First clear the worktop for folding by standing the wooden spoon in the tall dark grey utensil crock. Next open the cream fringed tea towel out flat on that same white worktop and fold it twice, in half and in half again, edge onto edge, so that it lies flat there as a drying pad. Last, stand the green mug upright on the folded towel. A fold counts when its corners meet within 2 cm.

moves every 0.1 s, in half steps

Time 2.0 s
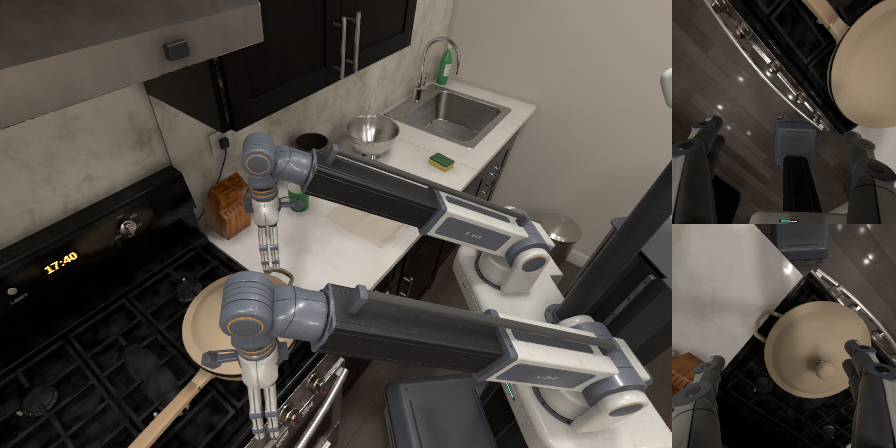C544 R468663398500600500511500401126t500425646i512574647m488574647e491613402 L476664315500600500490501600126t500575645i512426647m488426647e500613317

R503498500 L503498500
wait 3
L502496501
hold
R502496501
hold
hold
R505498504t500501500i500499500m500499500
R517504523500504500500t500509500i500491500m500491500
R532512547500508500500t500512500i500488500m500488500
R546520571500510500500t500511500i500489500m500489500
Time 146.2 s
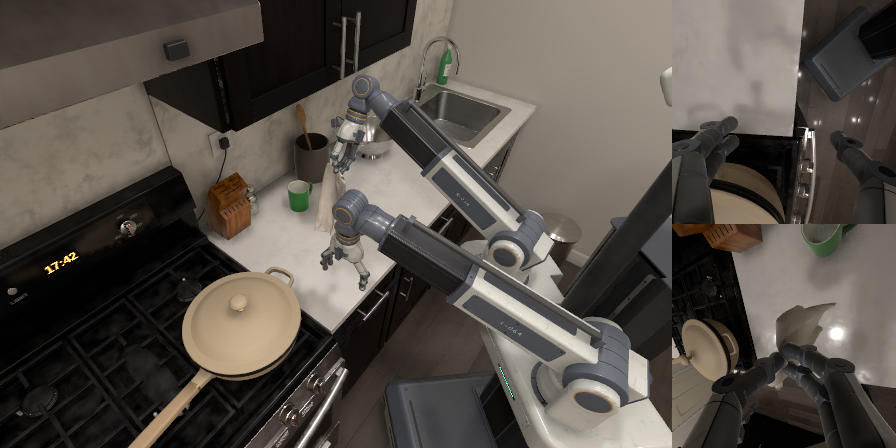C544 R508668481470591470564542564000t500492646i512507647m488505649e544623485 L513701406498600501578502437100t500559645i512442647m488442647e535646392

hold
hold
hold
hold
hold
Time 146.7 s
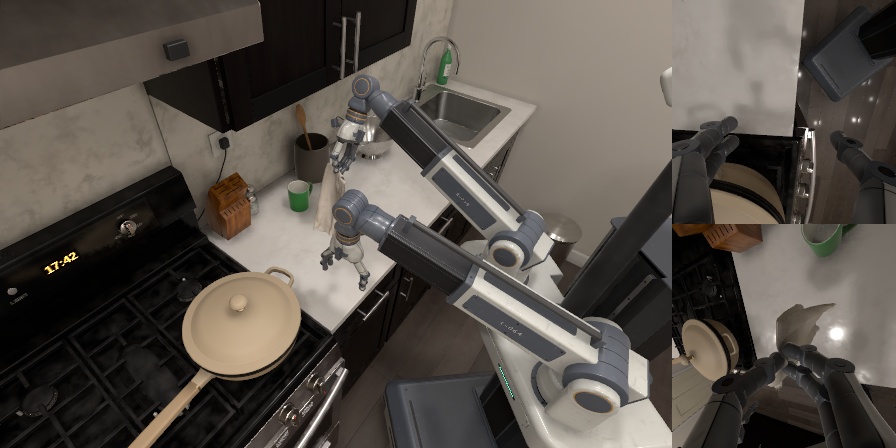C544 R508668481470591470564542564000t500492646i512507647m488505649e544623485 L513701406498600501578502437100t500559645i512442647m488442647e535646392

hold
hold
hold
hold
hold
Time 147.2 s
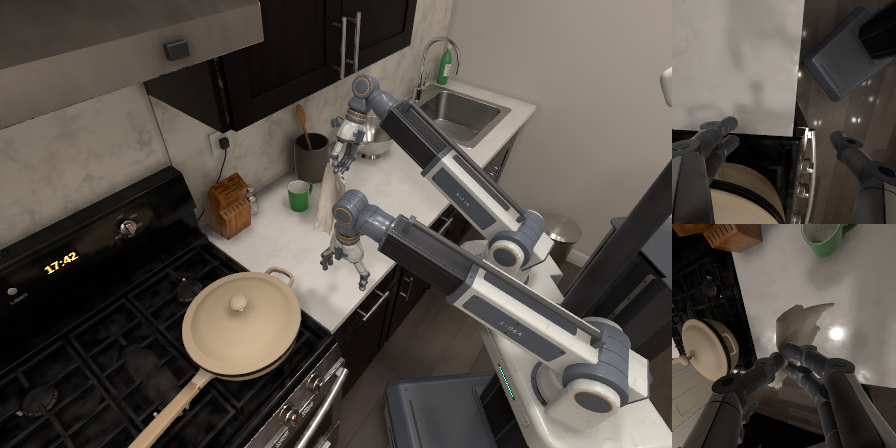C544 R508668481470591470564542564000t500492646i512507647m488505649e544623485 L513701406498600501578502437100t500559645i512442647m488442647e535646392

hold
hold
hold
hold
hold
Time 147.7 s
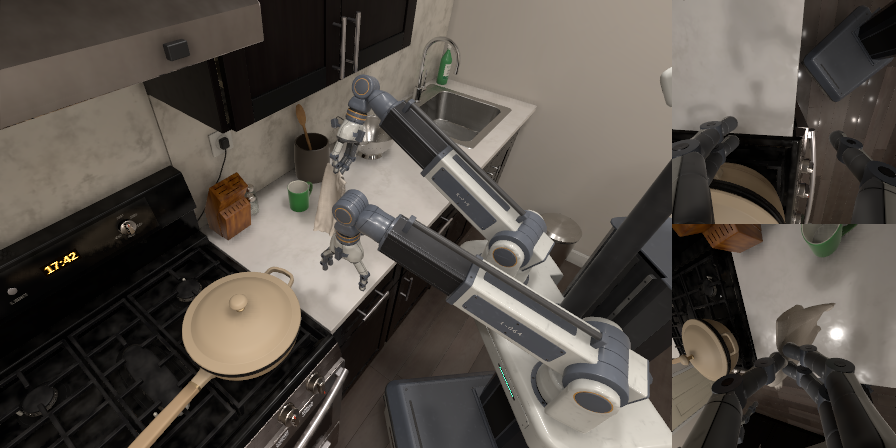C544 R508668481470591470564542564000t500492646i512507647m488505649e544623485 L513701406498600501578502437100t500559645i512442647m488442647e535646392

hold
hold
hold
hold
hold
hold
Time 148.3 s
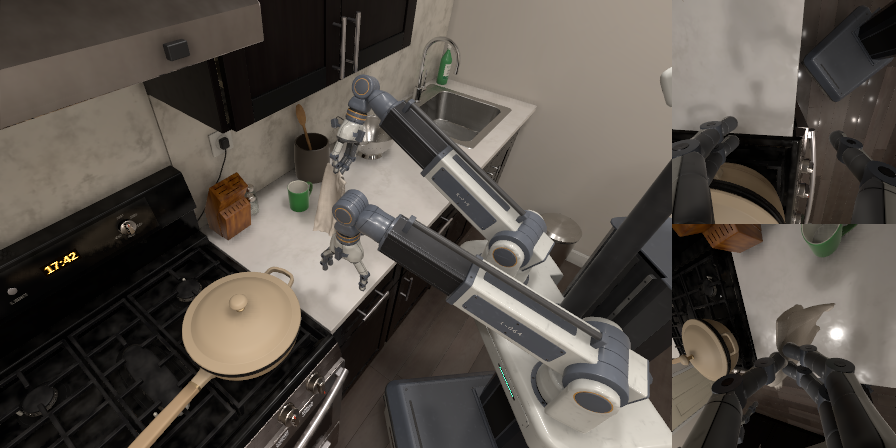C544 R508668481470591470564542564000t500492646i512507647m488505649e544623485 L513701406498600501578502437100t500559645i512442647m488442647e535646392

hold
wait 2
R522506517499500502500
R542516537496500505500
R560522554496500505500
R566526561498500503500
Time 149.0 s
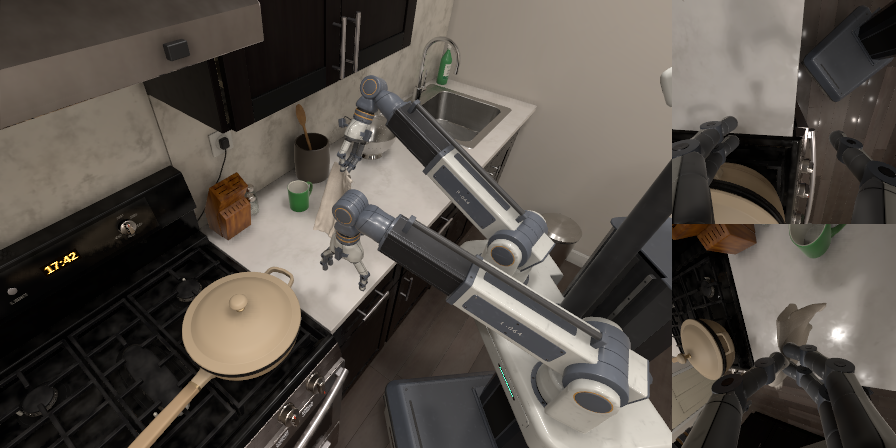C544 R515671488468589468563545563000t500492646i512507647m488505649e551627492 L513701406499600501578502437100t500559645i512442647m488442647e535646392

R571530565
R571534565
R569540564
R566544561
R564552557
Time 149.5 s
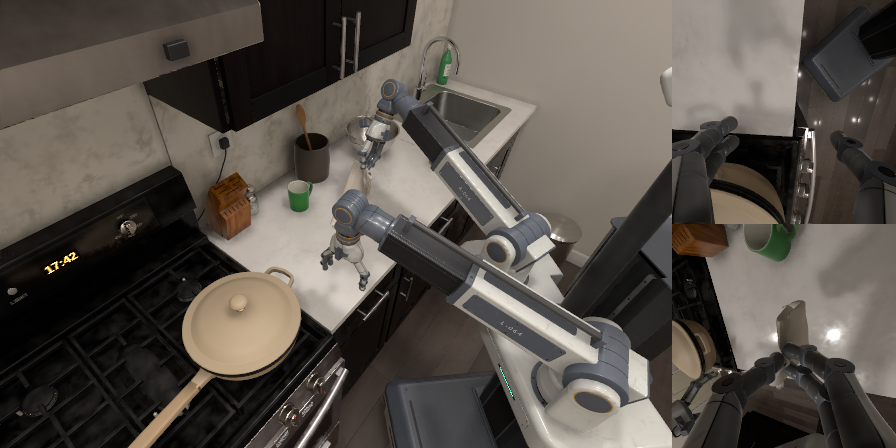C544 R533681505468589467563546563000t500492646i512507647m488505649e566635506 L513701406499600501578502437100t500559645i512442647m488442647e535646392

R563556556
R561558555
R560560554
R560562554
R560562554
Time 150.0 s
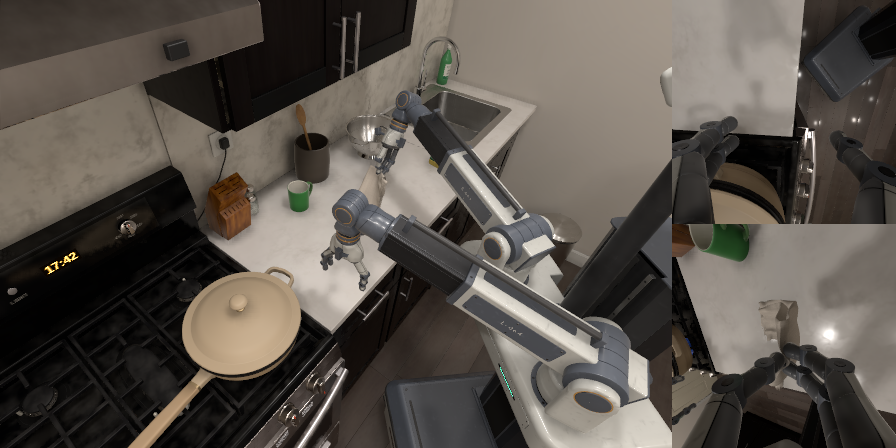C544 R548697520468589467563546563000t500492646i512507647m488505649e579649518 L513701406498600501578502437100t500559645i512442647m488442647e535646392

R558560552500500500500
R558560552499500502500
R558562552499500502500
R558564552499500502500
R558564552498500503500
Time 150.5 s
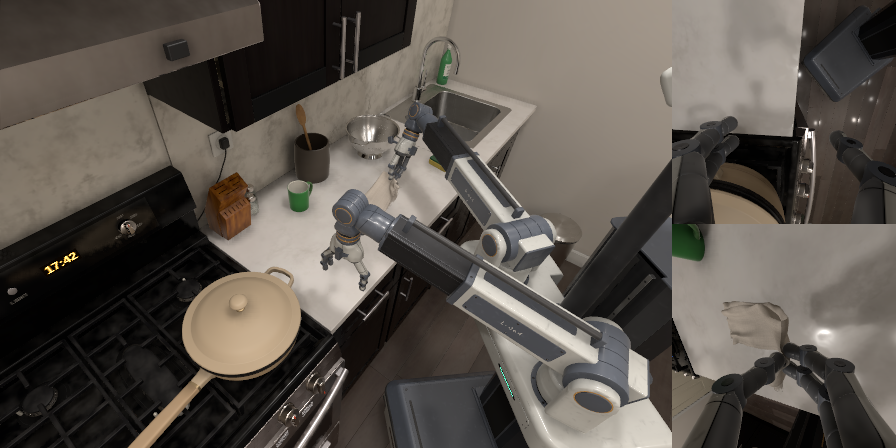C544 R563714535467588466562548562000t500492646i512507647m488505649e591663532 L513701406498600501578502437100t500559645i512442647m488442647e535646392

R558564552498500503500
R558562552498500503500
R555560550498500503500
R547552541496500505500
R537538531
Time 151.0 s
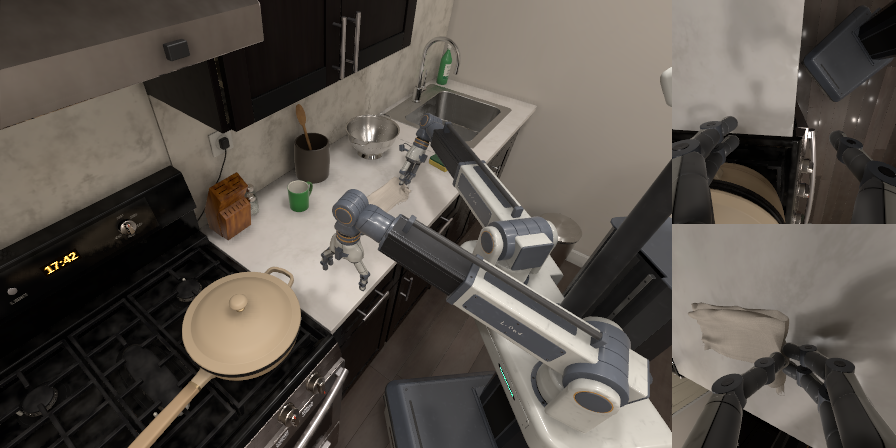C544 R576731548463585463560552560000t500492646i512507647m488504649e604678546 L513701406498600501578502437100t500559645i512442647m488442647e535646392

R522518517
R506506505500500500500
R501498498
hold
hold
hold
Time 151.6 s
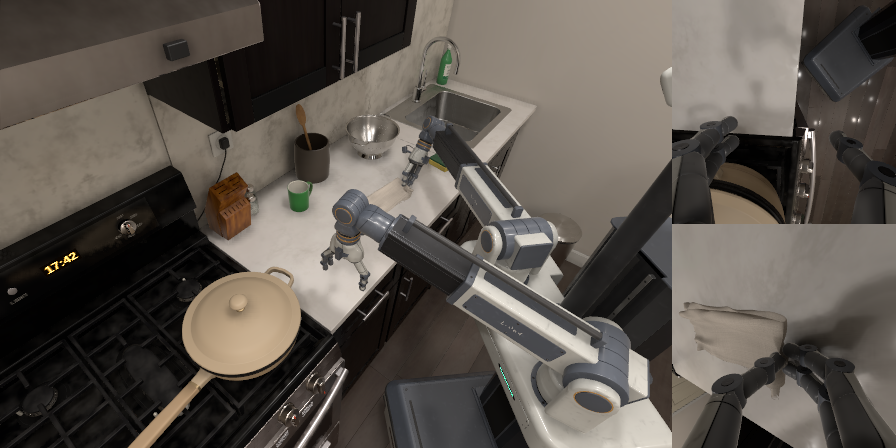C544 R579733551463585462560553560000t500492646i512507647m488504649e606681549 L513701406498600501578502437100t500559645i512442647m488442647e535646392

R498496499
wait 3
Rt500507496i500497498m500493496
Rt500498498i500504499m500503497
Rt500489499i500511500m500513498
Rt500486500i500514501m500516499
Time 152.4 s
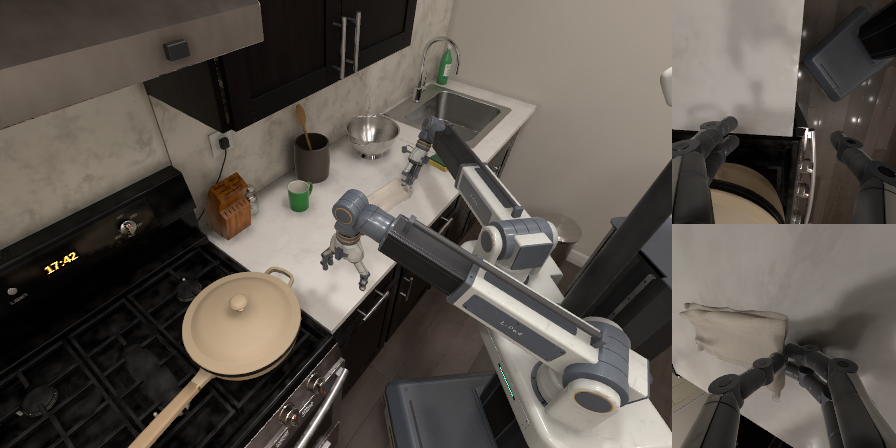C544 R579733551463585462560553560001t500490645i512510646m488507646e606681549 L513701406498600501578502437100t500559645i512442647m488442647e535646392

Rt500487501m500515500
Rt500493500i500506500m500508500
hold
hold
hold
hold
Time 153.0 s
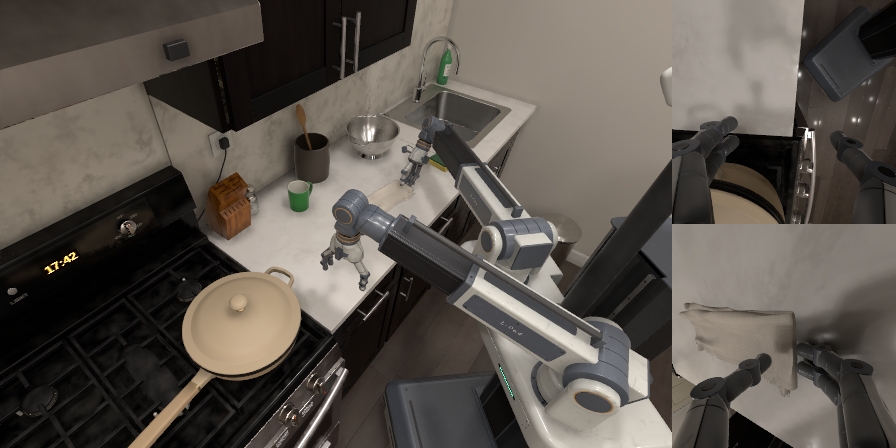C544 R579733551463585462560553560026t500478645i512521646m488521646e606681549 L513701406498600501578502437100t500559645i512442647m488442647e535646392

R508474506t500496500i500504500m500504500
R513454510501500498500
R509454502510500490500
R500468487519500482500
R490482477524500476500
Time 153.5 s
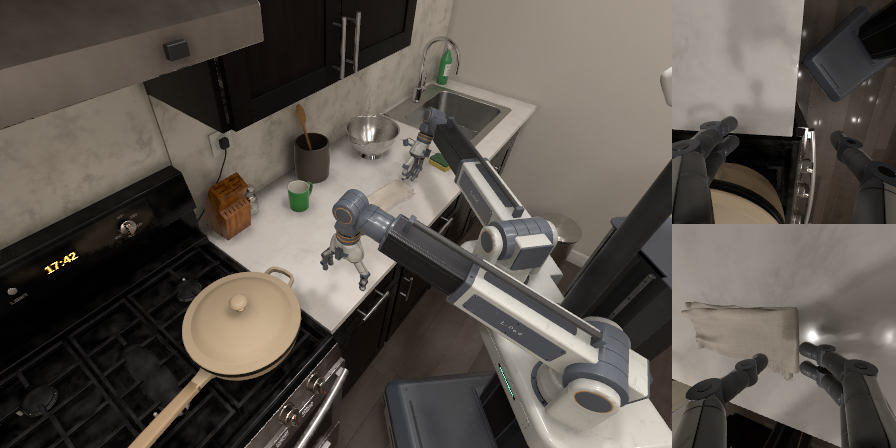C544 R580725551470591470564542564033t500474645i512524646m488525646e604672546 L513701406498600501578502437100t500559645i512442647m488442647e535646392

R488490473525500474500
R486494472524500476500
R487494475523500477500
R489494479520500480500
R492496484514500485500
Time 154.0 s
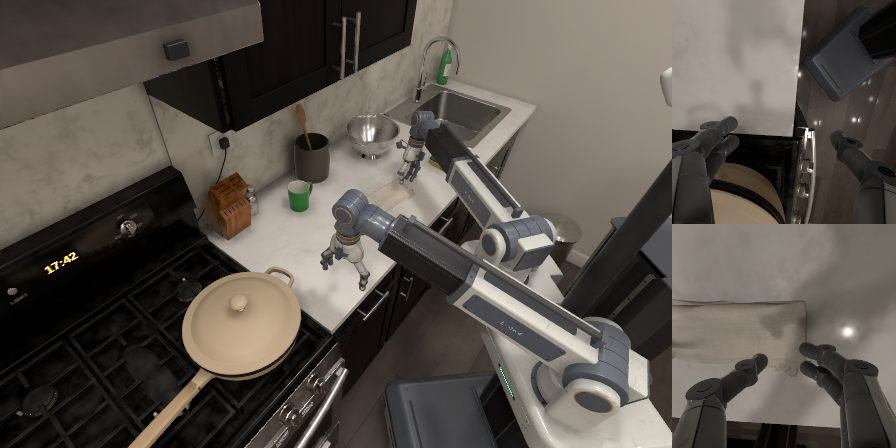C544 R577725546489599489570515570033t500474645i512524646m488525646e593667529 L513701406498600501578502437100t500559645i512442647m488442647e535646392

R497496490509500492500
hold
hold
hold
R496516492505500494500
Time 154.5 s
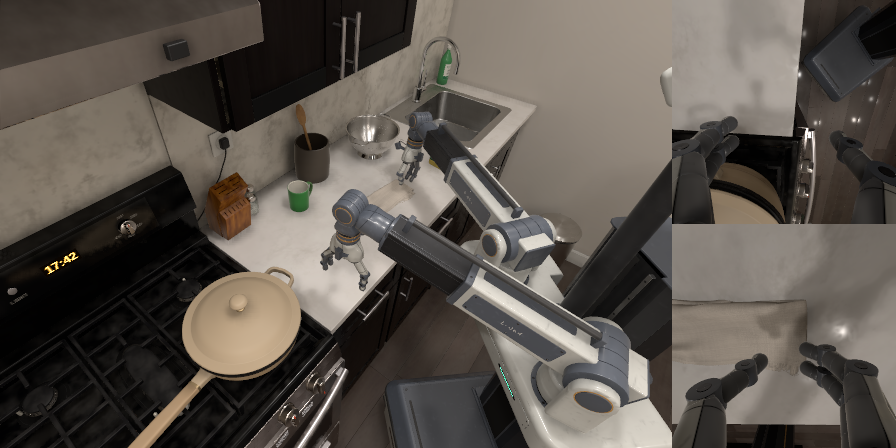C544 R577725545492599492571511570033t500474645i512524646m488525646e590666526 L513701406498600501578502437100t500559645i512442647m488442647e535646392

R490534487511500489500
R487542485513498487500
R490536487513500487500
R495522491
R499506494504500498500
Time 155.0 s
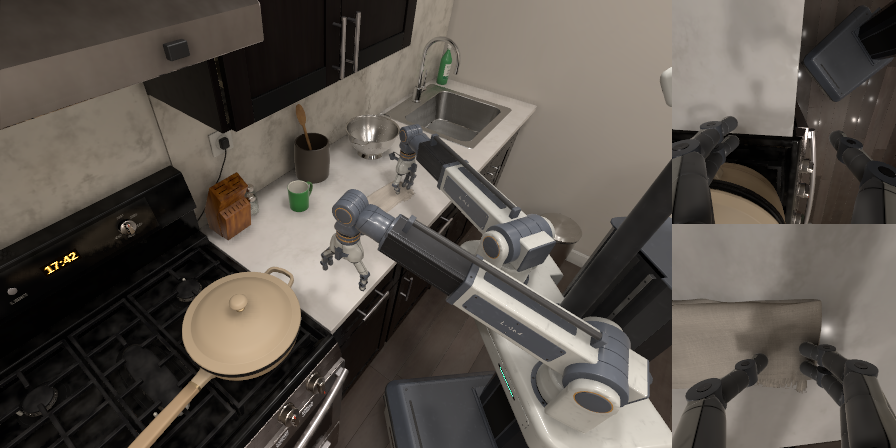C544 R575734543501600501571498570033t500474645i512524646m488525646e584673519 L513701406498600501578502437100t500559645i512442647m488442647e535646392

R501498498
hold
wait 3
R501500498
R501502498m500500501
R501502498
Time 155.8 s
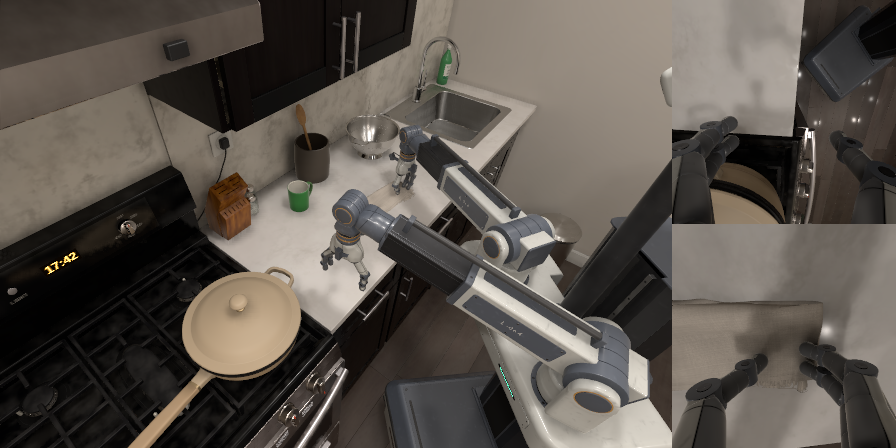C544 R575735543501600501571498570033t500474645i512524646m488525647e584674519 L513701406498600501578502437100t500559645i512442647m488442647e535646392

hold
hold
R499472494
R493446489500496500500
R481434483500486500500
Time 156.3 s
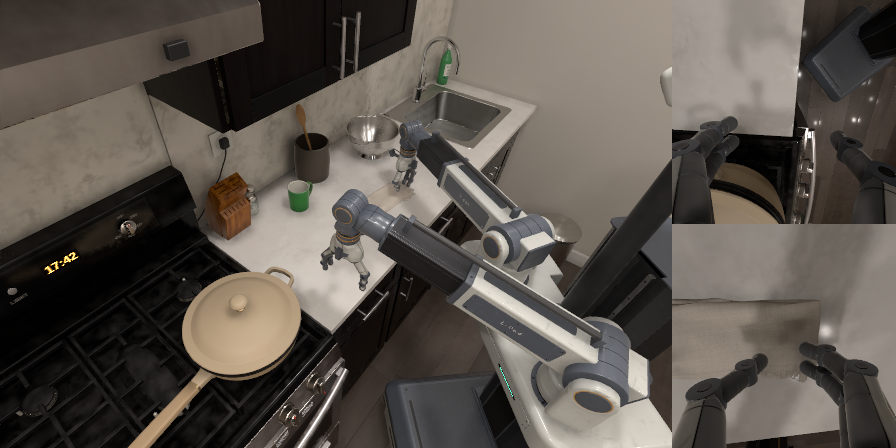C544 R573728542501600501569498572033t500474645i512524646m488525647e584670518 L513701406498600501578502437100t500559645i512442647m488442647e535646392

R470442477500474500500m500500499
R462456473500466500500
R460468474500462500500
R460476474500462500500
R460480474500462500500
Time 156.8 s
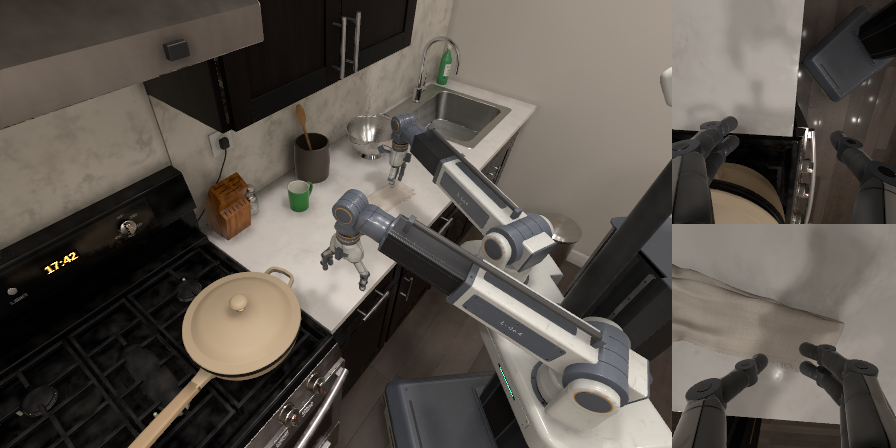C544 R563719535501600502544498590033t500474645i512524646m488525646e576662513 L513701406498600501578502437100t500559645i512442647m488442647e535646392

R460488469499462502500
R462496468499462502500
R463500466500462500500
R463502466500462500500
R461504465500462500500
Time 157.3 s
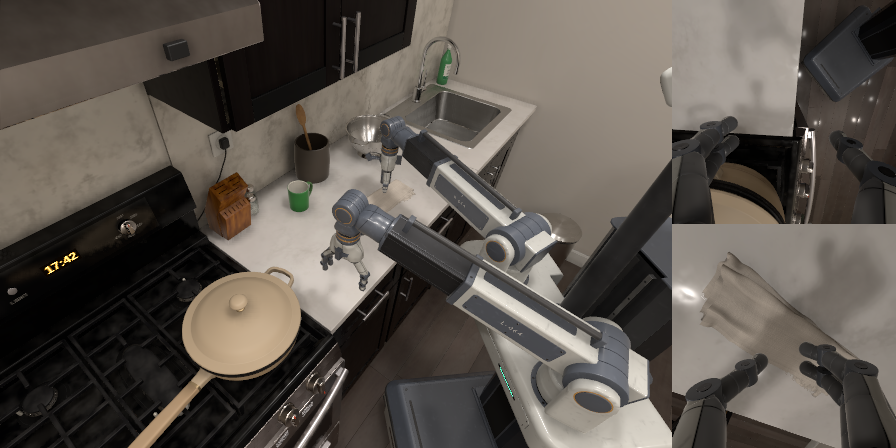C544 R553719527500600502511498599033t500474645i512524646m488525646e568661506 L513701406498600501578502437100t500559645i512442647m488442647e535646392

R461504465499462502500
R463504466499462502500
R463504466500462500500
R462504468500462500500
R462502468500462500500
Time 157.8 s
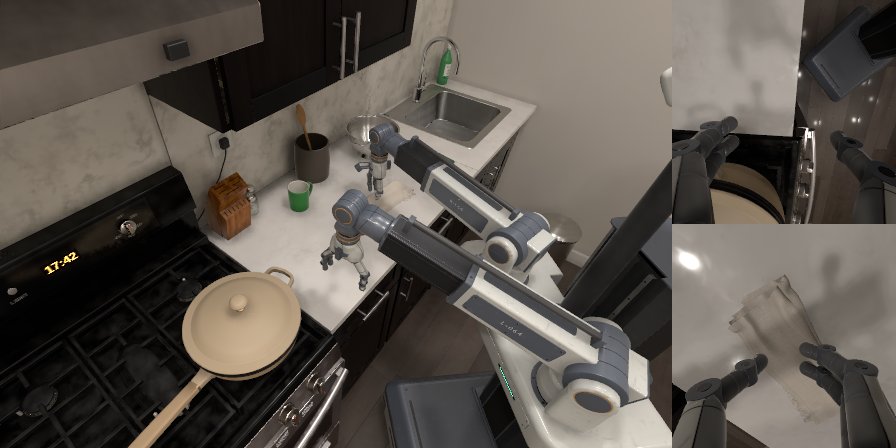C544 R543721519500600502477498597033t500474645i512524646m488525646e560663499 L513701406498600501578502437100t500559645i512442647m488442647e535646392

R461502465499462502500
R463504466499462502500
R463504466500462500500
R462504468500462500500
R463502466500464500500
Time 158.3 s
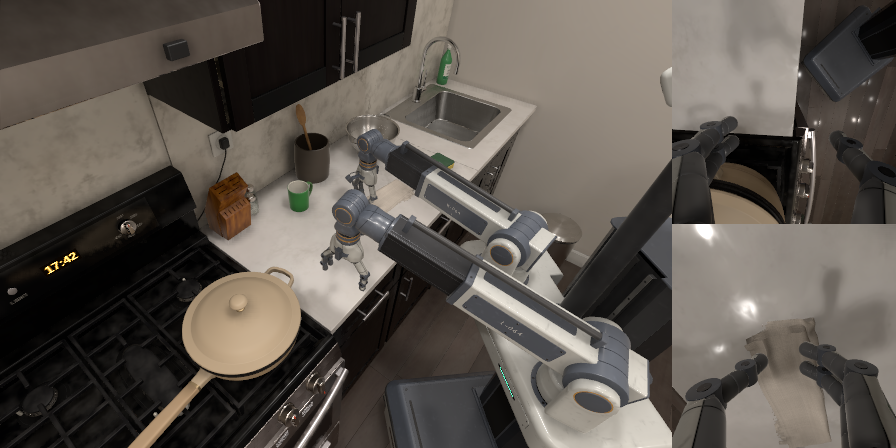C544 R533723510500600501445499584033t500474645i512524646m488525646e552664493 L513701406498600501578502437100t500559645i512442647m488442647e535646392

R464502467499466502500
R471502472499470502500
R477502480500476500500
R489500489
R496498495500496500500
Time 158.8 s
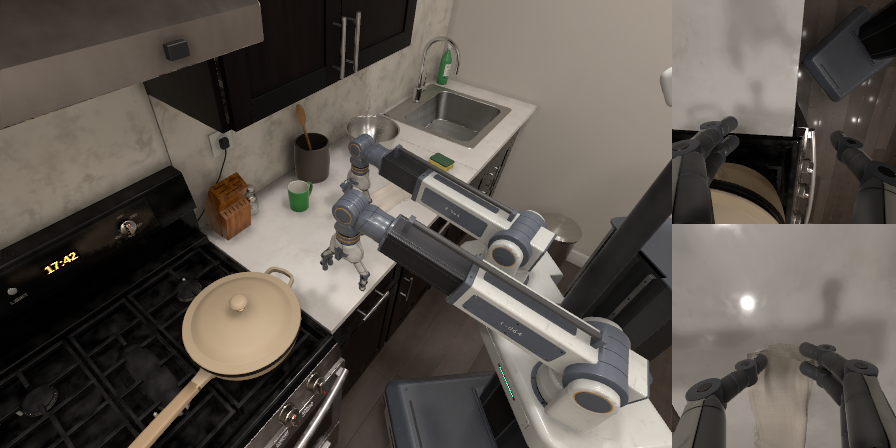C544 R527724505499600501429499571033t500474645i512524646m488525646e546665488 L513701406498600501578502437100t500559645i512442647m488442647e535646392

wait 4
R504496498
hold
hold
R501498498
hold
R501498498500502500500t500503500i500498500m500498500
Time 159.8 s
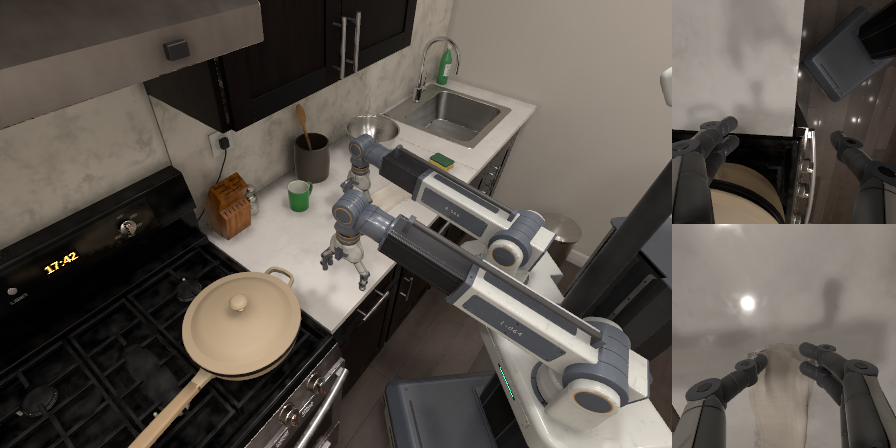C544 R527724505499600501430499571033t500474645i512524646m488525646e546665488 L513701406498600501578502437100t500559645i512442647m488442647e535646392

R502498497500510500500t500507498i500495499m500495499
R502498497500520500500t500502500i500498500m500498500
R505498496502528501500t500508498i500493499m500494499
R505498496502534501500t500498501i500501501m500501501
R506498495500538500500
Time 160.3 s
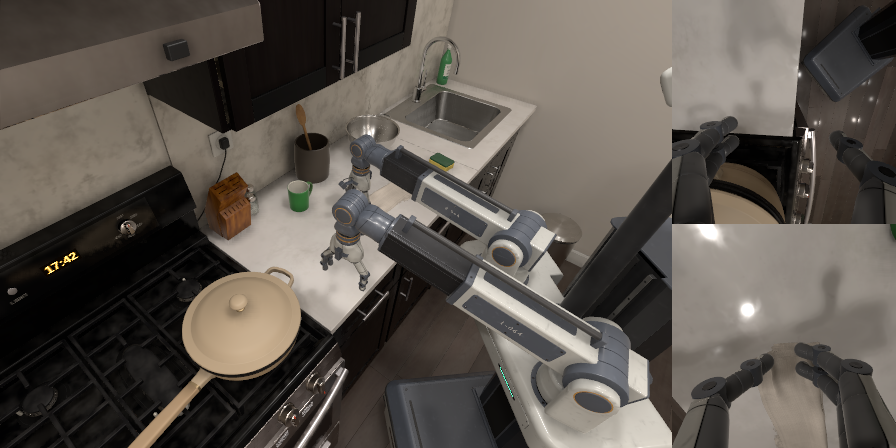C544 R528724505499600502447498585023t500480644i512520646m488520646e547665487 L513701406498600501578502437100t500559645i512442647m488442647e535646392

R505498496500538500500
R505498496500538500500i500502500
R506498495500538500500
R506498495500538500500
R505498496500538500500
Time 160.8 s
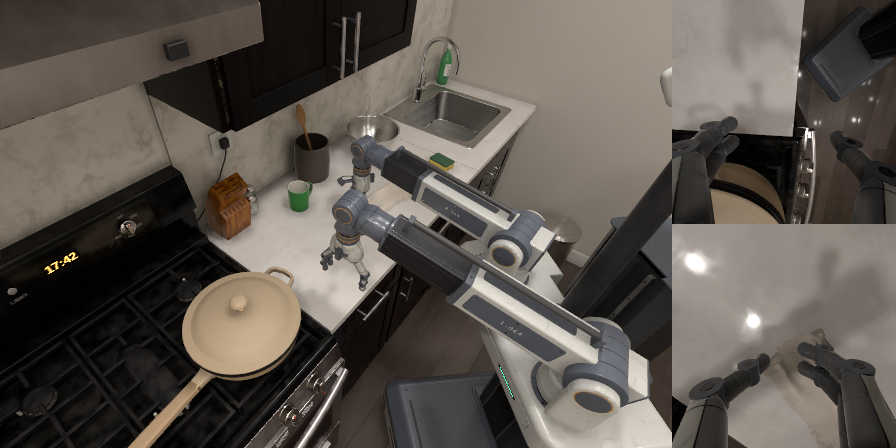C544 R529724504500600501479499598028t500477645i512523647m488522647e548666487 L513701406498600501578502437100t500559645i512442647m488442647e535646392

R505498496500538500500
R505498496500540500500
R505498494502540501500
R505498494503538500500
R506498495501538498500
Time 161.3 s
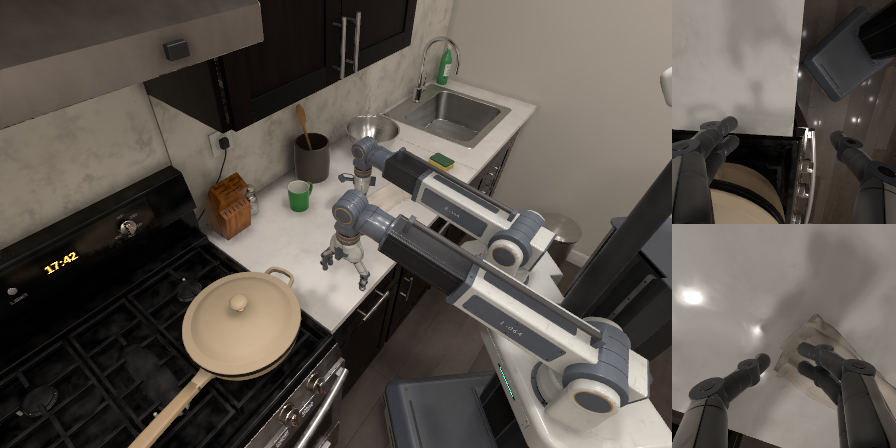C544 R530725503500600502511498599028t500477645i512523647m488522647e549666486 L513701406498600501578502437100t500559645i512442647m488442647e535646392

R505498496500538500500
R505498496500538500500
R505498496500538500500
R505498496500538500500
R505498496500538500500
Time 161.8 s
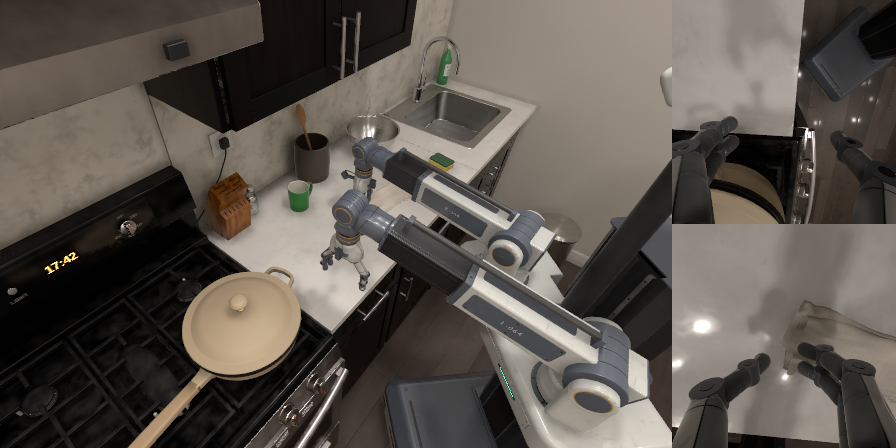C544 R531725503501600501547498588028t500477645i512523647m488522647e549666486 L513701406498600501578502437100t500559645i512442647m488442647e535646392

R506498495500538500500
R506498495500538500500
R505498496502538501500
R505498496502538501500
R505498496500538500500
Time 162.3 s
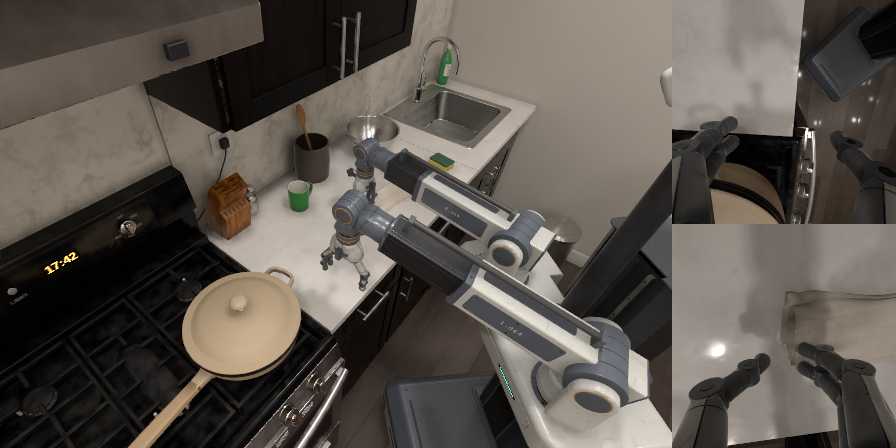C544 R532725502501600501574498567028t500477645i512523647m488522647e550666485 L513701406498600501578502437100t500559645i512442647m488442647e535646392

R505498496500538500500
R504498495500538500500
R505498494500538500500
R506498495501538498500
R505498496501538498500
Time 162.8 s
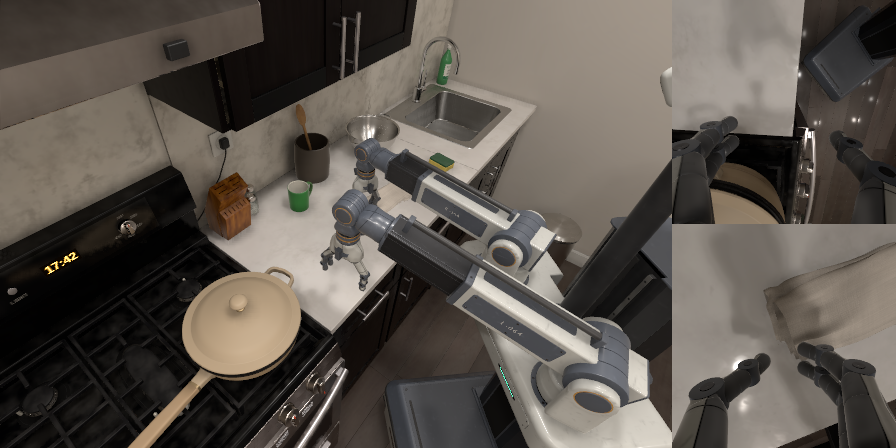C544 R533725501502600501592498538028t500477645i512523647m488522647e551667485 L513701406498600501578502437100t500559645i512442647m488442647e535646392

R505498496500538500500
R505498496500538500500
R505498496500538500500
R505498496502538501500
R506498495502538501500
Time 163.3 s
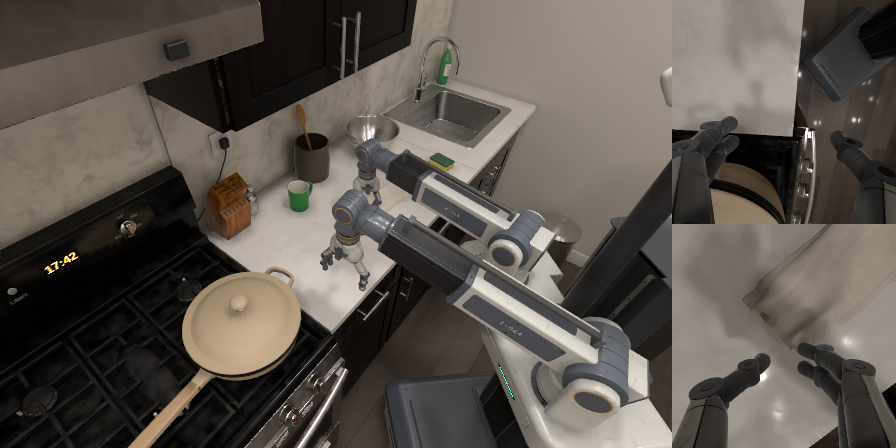C544 R534726501502600500600498504028t500477645i512523647m488522647e552667484 L513701406498600501578502437100t500559645i512442647m488442647e535646392

R506498495500538500500
R504498495500538500500
R505498496500538500500
R505498496500538500500
R505498496500536500500
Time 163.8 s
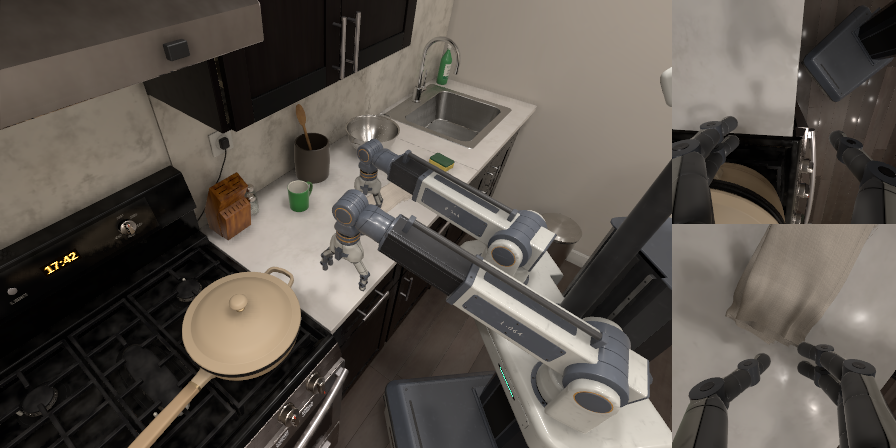C544 R535726500502600499596498470028t500477645i512523647m488522647e553667484 L513701406498600501578502437100t500559645i512442647m488442647e535646392

R504498495500530500500
R504498495500522500500
R502498497500512500500
hold
hold
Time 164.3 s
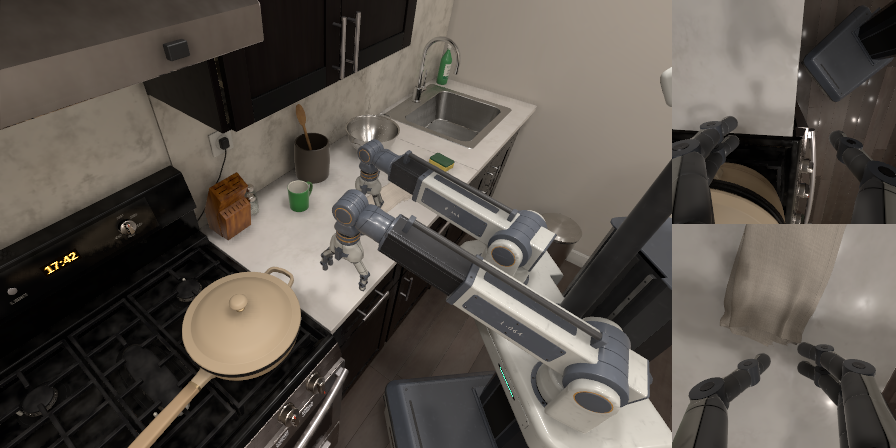C544 R535726500502600499591498458028t500477645i512523647m488522647e553667484 L513701406498600501578502437100t500559645i512442647m488442647e535646392

R503514500504500495500
R503530500506500492500
R503538500505500491500
R503536500503500492500
R501522498
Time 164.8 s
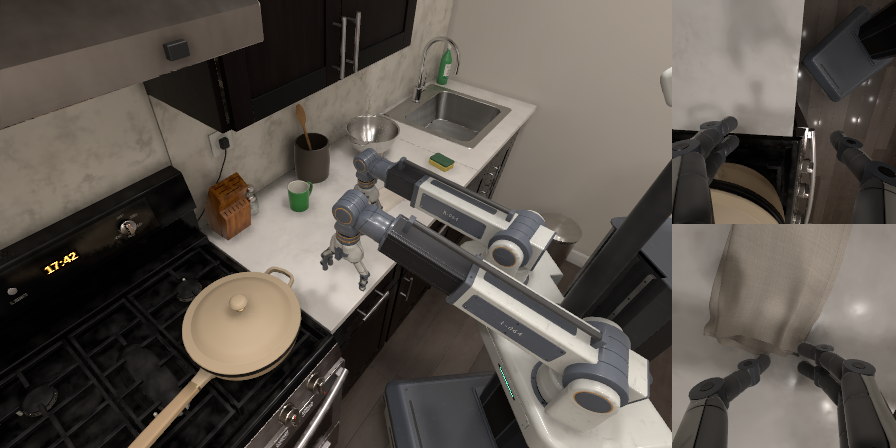C544 R536735500508600502590494457028t500477645i512523647m488522647e551673483 L513701406498600501578502437100t500559645i512442647m488442647e535646392

hold
hold
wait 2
R503498500
R503500500
R501502498
